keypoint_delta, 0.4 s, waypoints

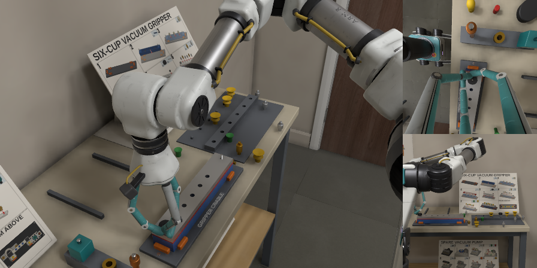R -83 594 500, 4 100 -5, -60 6 80, 6, tips 0 2 192, 6 2 196, 1 -21 188. Base. Camera 659, -1 59 81, 100 2 0

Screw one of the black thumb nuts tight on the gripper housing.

R502502510492501515499498505t500485505i503503500m489522508 B500501500
